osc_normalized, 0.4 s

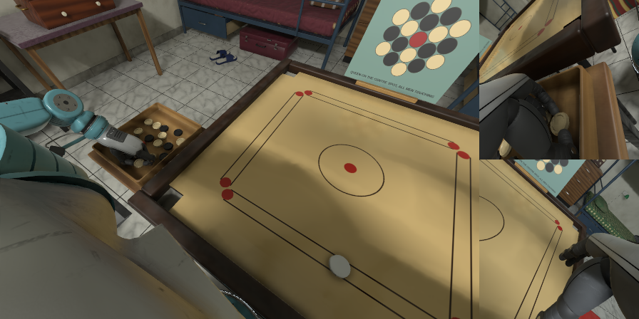R 526 -212 870, 0 0 -100, 100 0 0, 96, tips 15 -12 123, 21 106 124, 4 106 125. L 267 492 663, 0 0 -100, -64 77 0, 15, tips 17 -26 106, 17 -67 108, 6 -44 65. Camera 220 49 1146, 44 40 -81, 67 -74 0

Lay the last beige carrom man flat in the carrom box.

[0.000, 0.000, 0.000, 0.000, 0.000, 0.000, -1.00, 0.000, 0.000, 0.000, 0.000, 0.000, 0.000, 0.000, 0.000, 0.000, 0.003, 0.005, -0.011, 0.000, 0.000, 0.000, 0.76, -0.005, 0.006, 0.007, -0.005, -0.009, 0.005, 0.000, 0.000, 0.000]
